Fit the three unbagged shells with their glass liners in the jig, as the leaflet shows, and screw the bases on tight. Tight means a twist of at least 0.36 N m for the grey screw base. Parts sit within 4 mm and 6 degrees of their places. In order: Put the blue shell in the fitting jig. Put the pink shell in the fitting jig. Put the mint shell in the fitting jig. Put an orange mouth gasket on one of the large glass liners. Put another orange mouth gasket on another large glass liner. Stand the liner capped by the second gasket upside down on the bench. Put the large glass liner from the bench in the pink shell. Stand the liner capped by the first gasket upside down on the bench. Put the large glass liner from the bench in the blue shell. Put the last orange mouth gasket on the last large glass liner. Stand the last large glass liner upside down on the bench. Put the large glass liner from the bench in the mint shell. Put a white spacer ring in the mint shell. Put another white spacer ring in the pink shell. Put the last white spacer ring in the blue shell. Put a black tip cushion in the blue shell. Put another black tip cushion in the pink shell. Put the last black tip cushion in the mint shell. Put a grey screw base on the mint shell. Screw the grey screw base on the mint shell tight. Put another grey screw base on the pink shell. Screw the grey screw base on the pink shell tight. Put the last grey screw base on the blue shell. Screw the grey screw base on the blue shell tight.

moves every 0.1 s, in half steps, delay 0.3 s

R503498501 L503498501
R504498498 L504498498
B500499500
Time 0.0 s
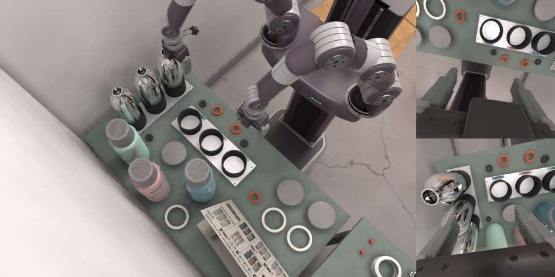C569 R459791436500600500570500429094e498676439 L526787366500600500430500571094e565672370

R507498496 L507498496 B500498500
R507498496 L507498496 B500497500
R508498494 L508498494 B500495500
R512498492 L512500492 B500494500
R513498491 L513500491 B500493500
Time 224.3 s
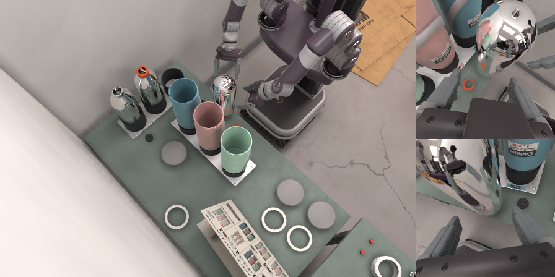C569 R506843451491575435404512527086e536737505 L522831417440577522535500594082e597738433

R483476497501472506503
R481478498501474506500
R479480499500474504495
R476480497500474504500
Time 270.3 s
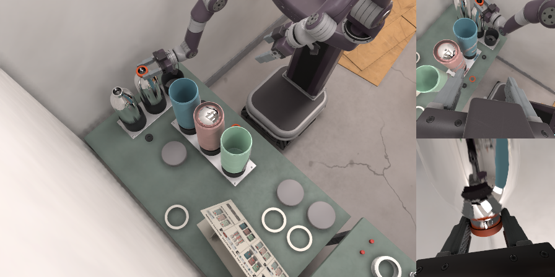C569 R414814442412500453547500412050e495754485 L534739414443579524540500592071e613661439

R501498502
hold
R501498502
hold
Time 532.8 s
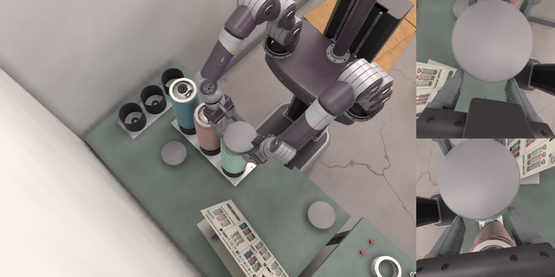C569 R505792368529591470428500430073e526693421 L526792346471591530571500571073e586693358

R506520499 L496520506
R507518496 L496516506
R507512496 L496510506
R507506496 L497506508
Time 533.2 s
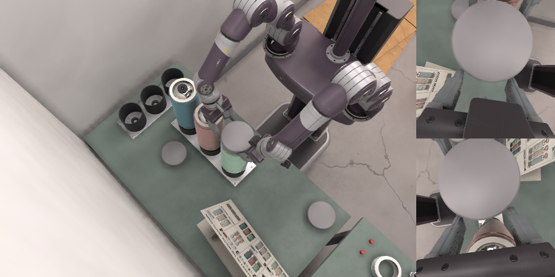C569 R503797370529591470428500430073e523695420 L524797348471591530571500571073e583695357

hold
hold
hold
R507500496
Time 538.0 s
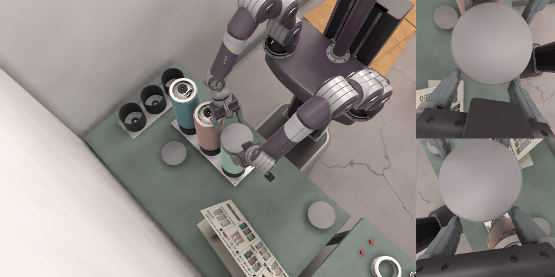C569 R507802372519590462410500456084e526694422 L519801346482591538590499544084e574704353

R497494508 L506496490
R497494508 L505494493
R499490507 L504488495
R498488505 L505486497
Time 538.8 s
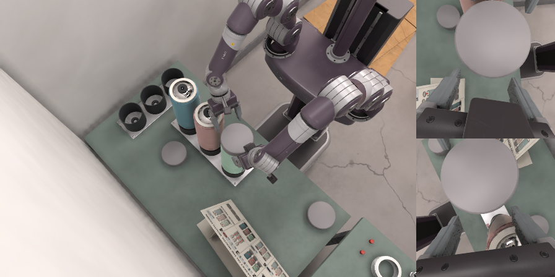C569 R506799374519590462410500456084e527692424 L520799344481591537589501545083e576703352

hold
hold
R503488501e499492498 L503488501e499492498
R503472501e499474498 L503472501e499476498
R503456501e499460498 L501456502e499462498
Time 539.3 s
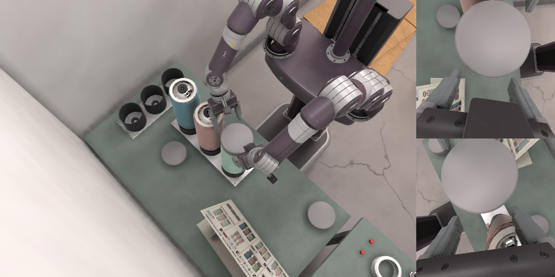C569 R506799374519590462410500456084e527692425 L520799344481591537589500545083e576703352

R503450501e500456500 L501450502e500456500
R501450502e501456502 L503448501e500456500
R501456502e499460498 L503454501e499460498
R503466501e493464495 L503468501e495466496
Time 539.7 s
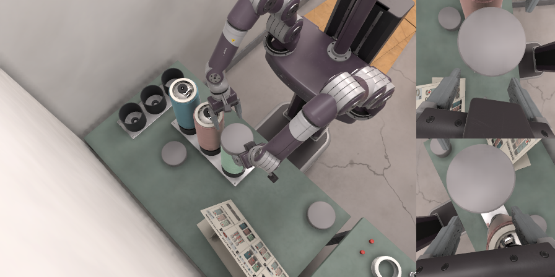C569 R506794374519590462410500456084e527687425 L520793344481591537589501545083e577698352

R503484501 L503486501
hold
hold
hold
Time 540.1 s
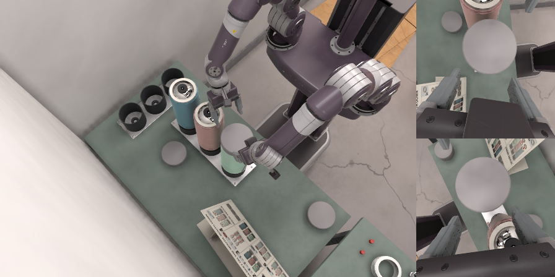C569 R506784374519590462410500456084e527677425 L520784344481591537589501545083e577688352

hold
R498496505500498500500 L500498504498496496500
R495496512500496500500 L499500507495492494500
R490498521500492500500 L497502513490486489500
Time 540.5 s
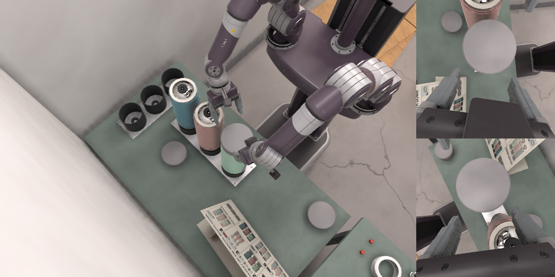C569 R506784374519590462410500456084e527677425 L520784344481591537589501545083e577688352

R484500531500490500500 L496504518487478484500
R482498534500488500500 L493506522486474482500
R480496535500488500500 L494508523486472482500
R478496536500488500500 L494508523486470485500
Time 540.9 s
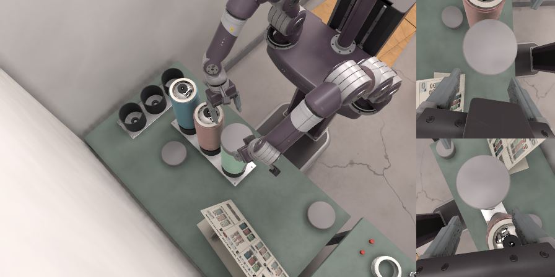C569 R505784377520590462412500453084e526677426 L520785345483593533586498550083e576687354

R478498536501488502500 L493508522486470487500
R478500536503486501500 L491510522486470487500
R480500535502486499500 L491512522487470488500
R480498535500488500500 L491512522488468490500
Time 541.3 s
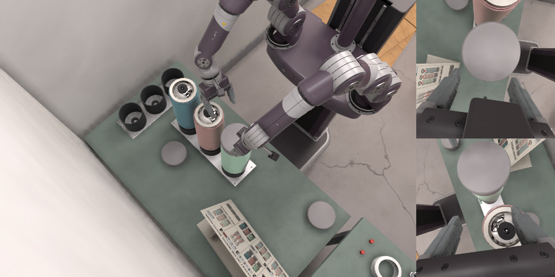C569 R500784384524590464416500445084e522678429 L518787350490597520573494568083e573687360

R482498534501488502500 L491512522488468490500
R482498534501488502500 L491514522489468492500
R482498531500488500500 L492514520490468494500
R488498524502492499500 L494512514493476495500
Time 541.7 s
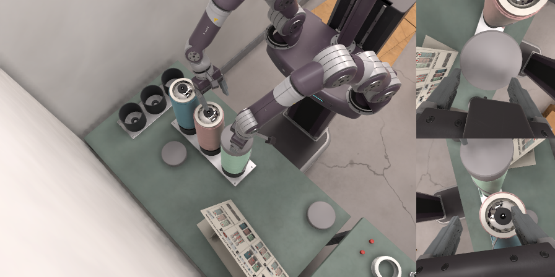C569 R494784392527590467422500437084e519679432 L516789354496599509555495583083e570688366

R492498515502496499500 L497506508495486498500
R499498507501498502500 L500502504498492501500
hold
L504498500500500500500
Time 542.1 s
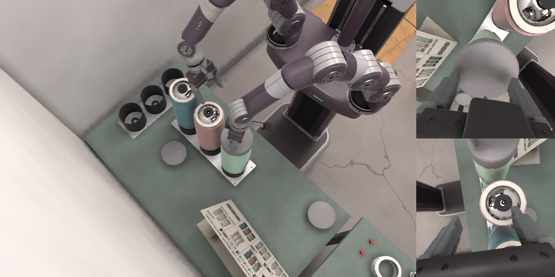C569 R490784398530590469428500431084e516680434 L513793359500600501535499594083e566691370

hold
hold
L502498499500480500500
L502498499500456500500
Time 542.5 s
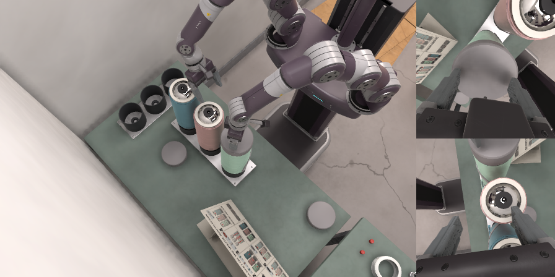C569 R490784399530591470428500430084e516680434 L513793359500600500532500595083e565691371

L503500501500430500500
L504500500500410500500
L503498501500400500500
L503498501500398500500
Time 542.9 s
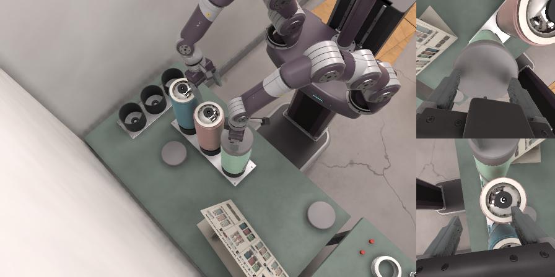C569 R490784399530591470428500430084e516680434 L513793359500600500517500599083e565691371

L503498501500400500500
L504498500500400500500
L504498500500400500500
L502498499498402501500
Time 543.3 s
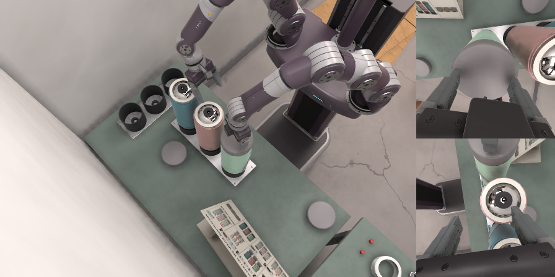C569 R490784399530591470428500430084e516680434 L513793359501600500448500585083e565691371

L502498499498400501500
L503498501501398502500
L503498501501400502500
L503498501500400500500
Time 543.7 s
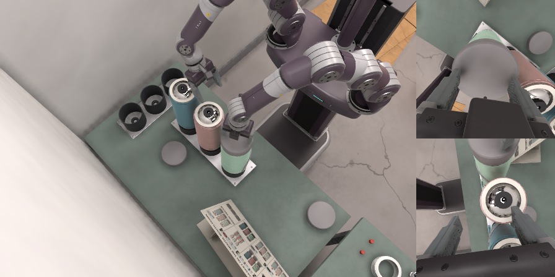C569 R490784399530591470428500430084e516680434 L513793359501600500404501528083e565692371

L503498501500402500500
L503498501500400500500
L504498498500400500500
L504498498500404500500
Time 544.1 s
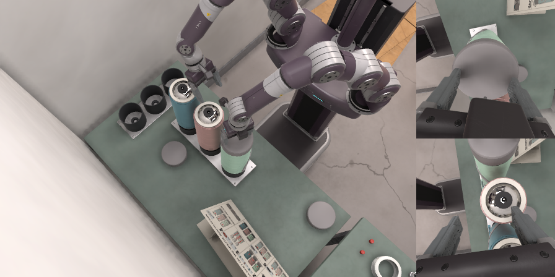C569 R490784399530591470428500430084e516680434 L513793359500600500411500454083e565691371

L503498501500422500500
L503498501498442501500
L503498501498470501500
L503498501500490500500
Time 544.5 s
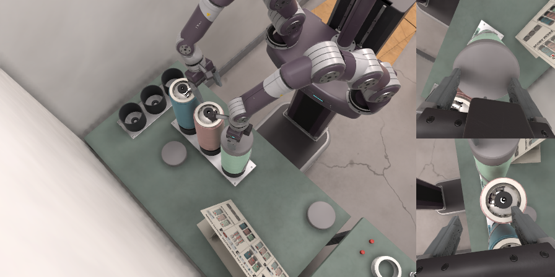C569 R490784399530591470428500430084e516680434 L513793359500600501466501406083e565692371

hold
hold
L504500498
L505504497
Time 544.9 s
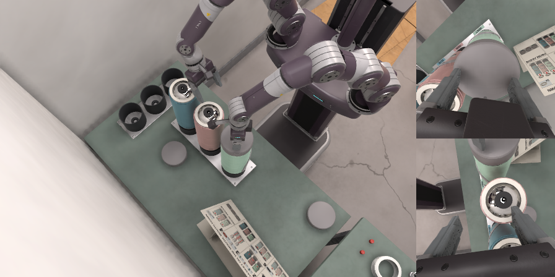C569 R490784399530591470428500430084e516680434 L513793359500600500493500400083e566691371

L505506497
L505508497
L504506498
L504506500
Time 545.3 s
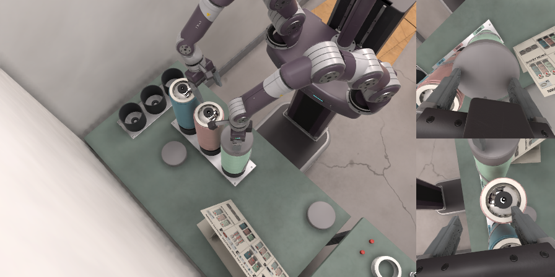C569 R490784399530591470428500430084e516680434 L513794359500600500493500400083e565692371

L503504501
L503504501
L502504499
L502506499
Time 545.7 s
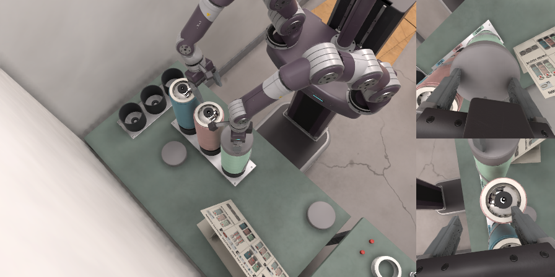C569 R490784399530591470428500430084e516680434 L513795359500600500493500400083e565693370

L502508499
hold
hold
L502510499500508500500
L503514501500522500500
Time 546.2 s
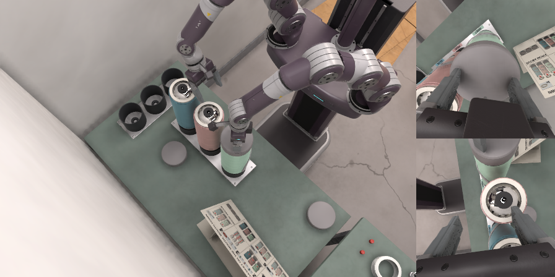C569 R490784399529591470428500430084e515680434 L513795359500600500493500400083e564693370

L504514500500540500500
L504516500500558500500
L502516499500568500500
L502516499500570500500
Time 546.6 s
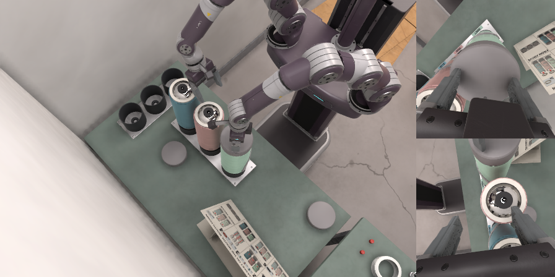C569 R490784399529591470428500430084e515680434 L513795359500600500482500402083e564693370

L504516500500570500500
L504518500500570500500
L504516500500572500500
L504516500500570500500
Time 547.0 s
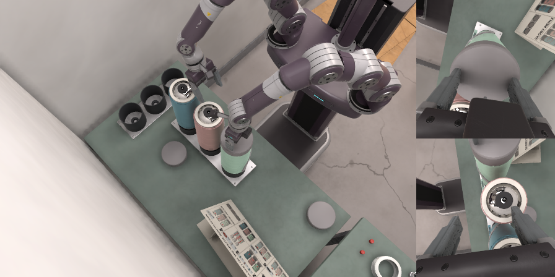C569 R490784399529591470428500430084e515680434 L513796358500600500437500422083e564693370

L504516500500570500500
L504516500500570500500
L504518500500570500500
L504516500500570500500
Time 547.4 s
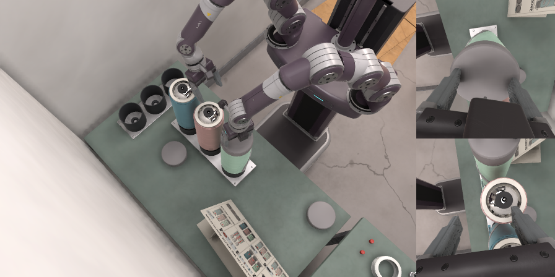C569 R490784399529591470428500430084e515680434 L513796358500600500407500464083e564693370

L504516500500570500500
L504518500500570500500
L504518500500562500500
L506516499500550500500
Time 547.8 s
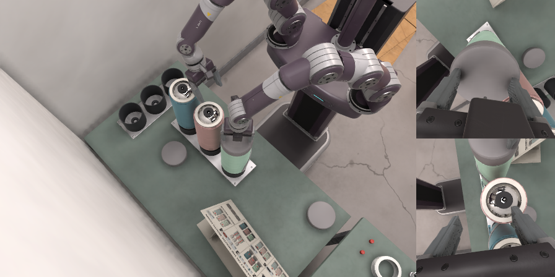C569 R490784399529591470428500430084e515680434 L513796358500600500401500515083e564693370

L506516499500532500500
hold
hold
hold
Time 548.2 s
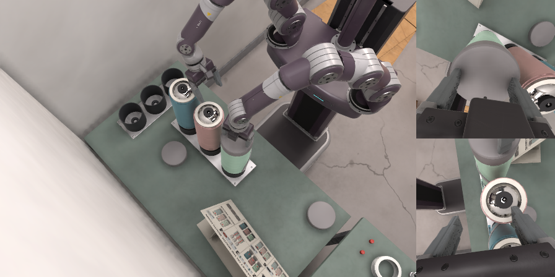C569 R490784400529591470428500430084e515680434 L513796359500600500414500551083e564693370

L506516499500508500500
L504518500500522500500
L504518500500540500500
L506518499500556500500
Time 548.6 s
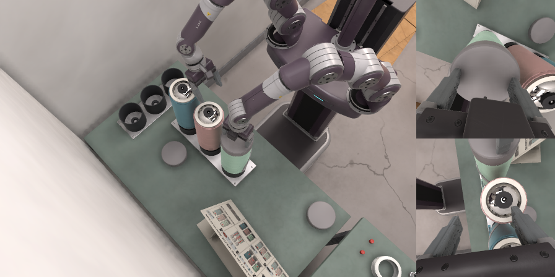C569 R490784400529591470428500430084e515680434 L513796359500600500418500557083e564693370

L505518497500566500500
L505518497500568500500
L506518499500568500500
L505516497500568500500
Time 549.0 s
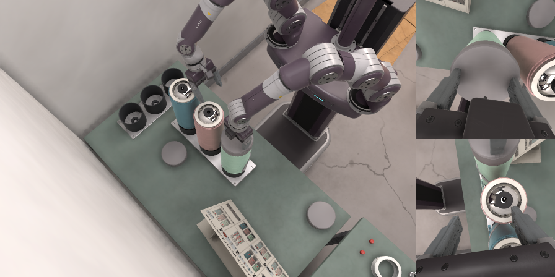C569 R490784400529591470428500430084e515680434 L513796359500600500441500580083e564693370

R501500497 L505518497500568500500
L505518497500570500500
L505518497500570500500
L505518497500568500500
